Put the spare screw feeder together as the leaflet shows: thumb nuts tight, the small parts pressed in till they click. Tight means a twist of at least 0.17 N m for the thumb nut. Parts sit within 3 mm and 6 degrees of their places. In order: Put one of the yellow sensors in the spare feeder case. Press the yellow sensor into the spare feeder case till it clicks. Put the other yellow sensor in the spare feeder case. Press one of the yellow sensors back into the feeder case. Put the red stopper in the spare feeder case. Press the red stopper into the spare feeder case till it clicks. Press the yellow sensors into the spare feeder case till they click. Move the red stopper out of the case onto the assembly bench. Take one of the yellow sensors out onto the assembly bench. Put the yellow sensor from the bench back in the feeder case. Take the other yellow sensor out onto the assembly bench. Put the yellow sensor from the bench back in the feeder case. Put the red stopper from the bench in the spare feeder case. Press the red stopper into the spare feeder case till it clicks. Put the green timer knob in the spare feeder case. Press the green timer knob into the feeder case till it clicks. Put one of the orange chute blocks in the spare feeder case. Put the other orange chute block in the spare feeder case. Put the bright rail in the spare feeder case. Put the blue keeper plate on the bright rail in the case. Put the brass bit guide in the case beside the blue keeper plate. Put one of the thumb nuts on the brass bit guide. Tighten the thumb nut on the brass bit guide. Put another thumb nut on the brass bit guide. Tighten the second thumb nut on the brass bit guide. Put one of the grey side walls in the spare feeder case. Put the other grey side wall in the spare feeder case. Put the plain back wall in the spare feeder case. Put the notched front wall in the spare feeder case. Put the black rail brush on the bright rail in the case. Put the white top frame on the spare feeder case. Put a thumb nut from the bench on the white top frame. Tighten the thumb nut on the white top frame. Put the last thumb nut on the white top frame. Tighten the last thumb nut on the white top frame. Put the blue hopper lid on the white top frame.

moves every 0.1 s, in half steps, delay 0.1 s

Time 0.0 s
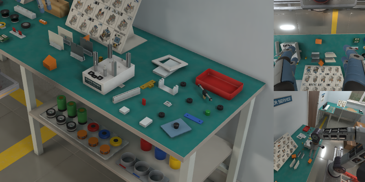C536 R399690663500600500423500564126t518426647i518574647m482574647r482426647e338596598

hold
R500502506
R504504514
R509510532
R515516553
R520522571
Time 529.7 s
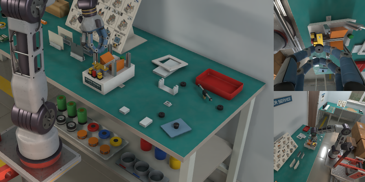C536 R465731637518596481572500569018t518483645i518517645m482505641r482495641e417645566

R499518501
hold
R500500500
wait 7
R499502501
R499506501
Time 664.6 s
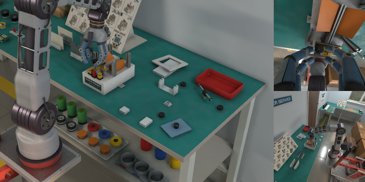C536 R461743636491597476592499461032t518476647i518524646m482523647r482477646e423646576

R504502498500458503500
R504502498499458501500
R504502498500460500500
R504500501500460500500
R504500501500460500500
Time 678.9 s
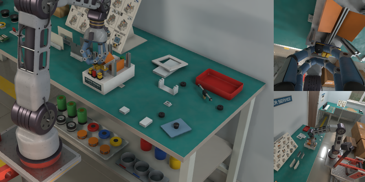C536 R461743637490597476590499457018t518482646i518516646m482498638r482488643e424646576

R495502503500540500500i500470485r500517491
R495502503500538500500
R497502503500528503500
R497502503500518503500
hold
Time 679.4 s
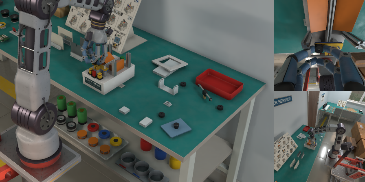C536 R460743637484597480575499434018t518483646i518516646m482498638r482488643e424646575

R499502501500504500500
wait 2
Rt500518493i500477490m500493497r500513494
Rt500506498i500492497m500497499r500505498
Rt500499500i500500501m500501500r500499500
Ri500501500
Rm500501500
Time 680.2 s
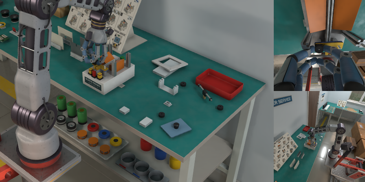C536 R460743637484597480574499433021t518481647i518518646m482498638r482486644e424646575

Rt500499500m500501501r500500499
Rt500497500i500502500m500503501r500498500
Rt500495500i500505501m500511504r500495501
Rt500497500i500506501m500517506r500494502
Ri500507501m500518506r500494502
Ri500507501m500513504r500495502
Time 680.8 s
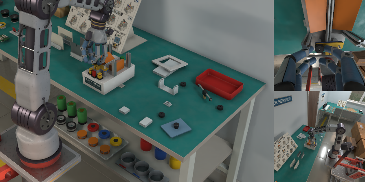C536 R460743637483597480574499433028t518477647i518521646m482511643r482481645e424646575

Ri500507501m500508502
Ri500506502m500505502r500498501
Rm500503501
Ri500505502r500499500
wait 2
R501502499500494500500i500505502
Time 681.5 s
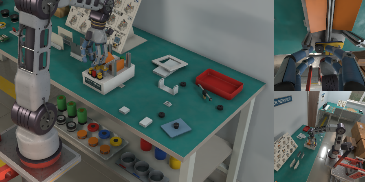C536 R460743637483597480574499433032t518477647i518524646m482523647r482477646e424646575

R501502499500488500500
R503502497501476501500i500505502
R503504497500468503500
R504504496499462501500
R504504498500458500500
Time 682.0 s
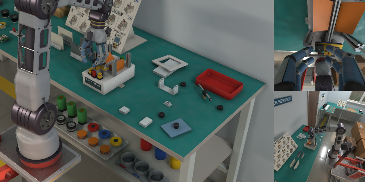C536 R460743637487597478586499448033t518477647i518525647m482523647r482477646e424646575

R504504498500458500500i500503502
R506504500500458500500i500502501
R506504500499458501500
R504504498499458501500i500501501
R504502498500458500500i500500501
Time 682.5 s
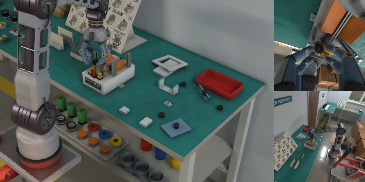C536 R462743636496597474598499481035t518477647i518527648m482523647r482477646e423646576

R504502498501458501500i500499500
R506502500501458501500
R506502500500458500500i500497499
R504500501500458500500m500501500
R504500501500458500500i500498499
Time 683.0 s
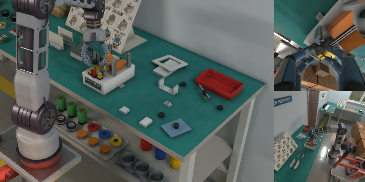C536 R463743636505597475599499516033t518477647i518525647m482523646r482477646e421646574

R504500501500460500500
R504500501500460500500
R504498501500460500500
R504498501500460500500
R504500501500460500500
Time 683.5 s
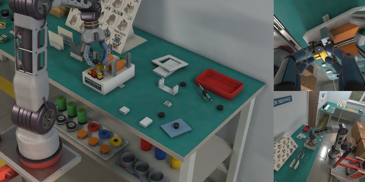C536 R464743637513597478587500549031t518477647i518524647m482524646r482477646e420645571

R503500503500460500500
R503500503500462500500
R503500503500464500500
R503500503500472500500
R500500503500482500500
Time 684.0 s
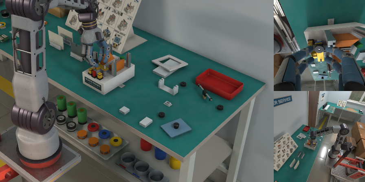C536 R465743637519597483568500574031t518477647i518524647m482524646r482477646e418645569

R499500501500490500500
hold
hold
Rt500502500i500498500m500499500r500501500
Rt500506500i500495500m500495500r500505500
Ri500491500m500492500r500508500
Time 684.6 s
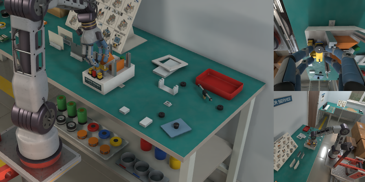C536 R465743638520597484564500577029t518478647i518523647m482523646r482477646e418645568

Rt500506500i500495500m500495500r500504500
Rt500501500i500499500m500495500r500505500
Rt500502499i500498499m500498500r500502500
Rt500510496i500485495m500488496r500512496
Rt500518492i500474488m500478489r500522489
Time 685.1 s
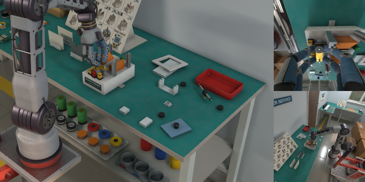C536 R465743638520597484564500577022t518482647i518519647m482516646r482484646e418645568

R500500500500502500500t500524488i500466482m500472484r500528484
R500500500500506500500t500523489i500467483m500480489r500520489
R499500499500512500500t500523489i500467483
R499500499500522500500
R497500497500530500500
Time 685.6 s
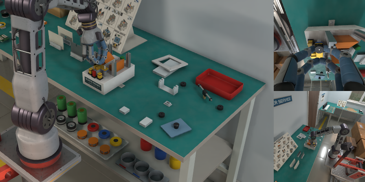C536 R465743637519597483568500573018t518484646i518517646m482505642r482495642e418645569

R497498497500538500500
R497498497500540500500
R497500497500540500500
R497500497500540500500
R497500497500540500500
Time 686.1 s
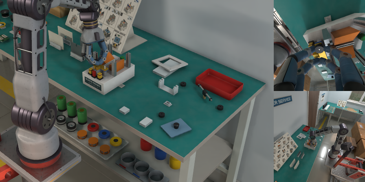C536 R464743637513597478588500547018t518483646i518517646m482505642r482495642e420646572

R496500499500540500500
R496500499500540500500
R496500499500542500500
R496500499500542500500
R497500500500540500500
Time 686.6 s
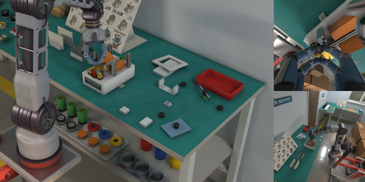C536 R463743636504597475599499514018t518483646i518517646m482505642r482495642e422646574

R497500500500540500500
R497500500500540500500
R496500499500542500500
R496500499499542501500
R496500499499542501500
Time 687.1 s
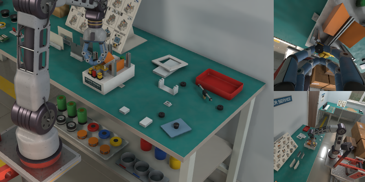C536 R462743636496597475598499480018t517483646i518517646m482505642r482495642e423646575

R496500499499540501500
R496500502500540500500
R496502502500540500500t501524489i499468485
R496500502500540500500
R496500502500538500500
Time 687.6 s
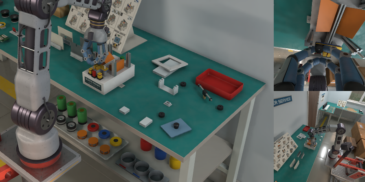C536 R460743637487597478585499448018t517483647i518516646m482505642r482495642e424646575

R497502500500530500500
R497502500500520500500i499468484m500481489
Ri499469484
R500502500500504503500i499469484
Ri499469484
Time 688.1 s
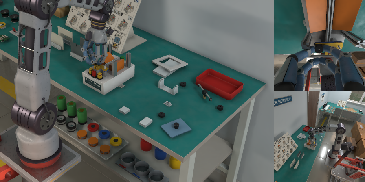C536 R460743637484597481575499434018t517483647i518516646m482505642r482495642e424646575

Ri498469484
R499502499500502500500t502525488i498469485
Ri498469485
Ri498469485
Rt501513495i499483494m500490495r500510495
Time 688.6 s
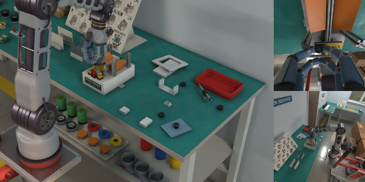C536 R460743637483597481574500433020t517481647i518517646m482506643r482494642e424646575

Rt499500500i500499500m500499500r500501500
Rt499499500i500501500m500501500r500499500
hold
Rt500500499i500501500m500500499r500500499
Rt501499500m500501500r500499500
Rt501495499i500505500m500505500r500495500
Rt501494500i500508501m500511503r500489503
Rt501497500i500509501m500513503r500488503
Rt501500500i500508502m500511503r500490503
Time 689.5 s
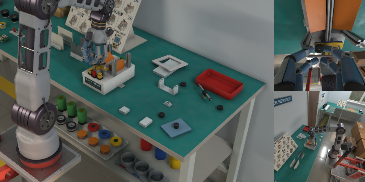C536 R460743637483597481574500433030t518475647i518521645m482514644r482486644e424646575

Ri500508502r500493502
Rt500501500
Ri500507502m500502501
hold
Rr500499500
hold
R500502500500494500500i500506502
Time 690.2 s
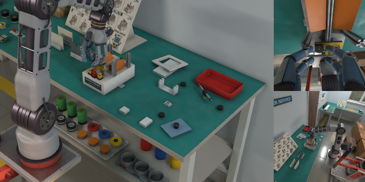C536 R460743637483597481574500433033t518476647i518525646m482523647r482477646e424646575

R501502499500488500500
R503502500500480500500i500506502
R504504498499472501500
R504504498499466501500i500505502
R504504498500462500500
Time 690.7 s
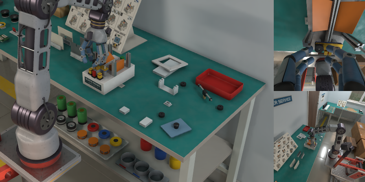C536 R460743636487597477585499447034t518476647i518527647m482523647r482477646e424646575

R504504498501462501500i500504502
R504504498501462501500i500503501
R504504501499462501500i500502501
R504504501499460501500i500501501
R504502501500460500500
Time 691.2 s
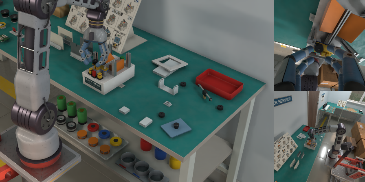C536 R461743636495597474597499477037t518476647i518529648m482523647r482477646e423646576

R504502498500462500500i500499500
R503502500500462500500i500498500
R504500501500462500500i500496499
R504500501500462500500i500496499m500501500
R504500501500464500500
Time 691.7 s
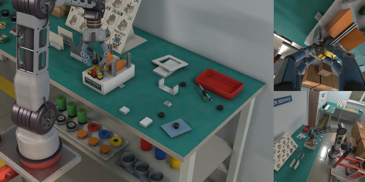C536 R463743636503597474600499510033t518476647i518526647m482523647r482477646e422646574

R504500501500464500500i500498499
R504500501500464500500
R504500501500464500500
R503500500500466500500
R503500500500474500500
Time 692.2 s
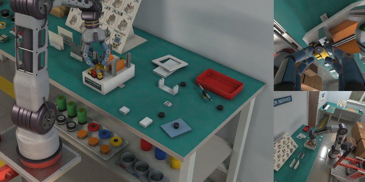C536 R464743637511597476592499540031t518476647i518524646m482523647r482477646e420646573

R501500501500484500500
R499500501500492500500
hold
R500500500
hold
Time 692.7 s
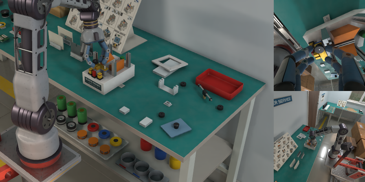C536 R464743637513597477588499547031t518476647i518524646m482523647r482477646e420646572

hold
Rt500504500i500497500m500497500r500503500
Rt500507500i500493500m500493500r500507500
Rt500510500i500490500m500490500r500510500
Rt500505500i500495500m500495500r500505500
Rt500499500i500501500m500495500r500501500
Rt500508497i500489496m500492497r500510496
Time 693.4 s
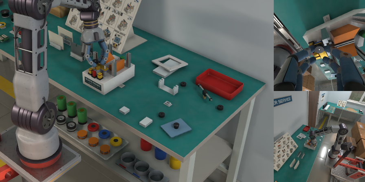C536 R464743637513597477588499547021t518482648i518519647m482515647r482482647e420646572

Rt500522490i500471486m500475487r500527487
Rt500532482i500457474m500463475r500542474
Rt500534480i500455470m500467476r500536475
Rm500470478r500532477
Rm500470479
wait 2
R500498500500506500500
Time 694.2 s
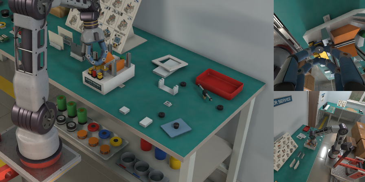C536 R464743637513597477588499547017t518484646i518517646m482504641r482494642e420646572

R500500500500512500500
R500500500500522500500
R499498499501526501500
R499498499500524500500
R499498499500520500500
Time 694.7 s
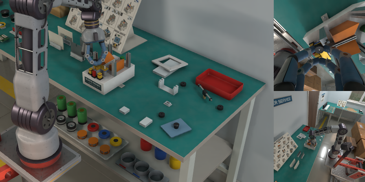C536 R464743636509597476595500532017t517484646i518517646m482504641r482494642e421646573

hold
hold
hold
R500498500500508500500
R499498499500514500500
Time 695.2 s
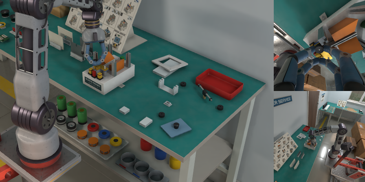C536 R463743636507597475596500527017t517484646i518517646m482504641r482494642e421646574

R499498499500522500500
R499498499500526500500
R499498499500526500500
R499500499500520500500
R499500499500512500500
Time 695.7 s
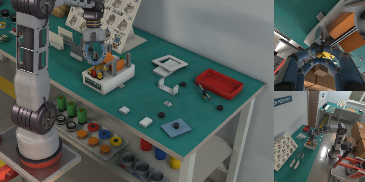C536 R463743636503597474600500509018t517484646i518517646m482504641r482494642e422646575

hold
hold
R500498497500508500500
R500498497500514500500i499455471
R499498499500522500500i499455471
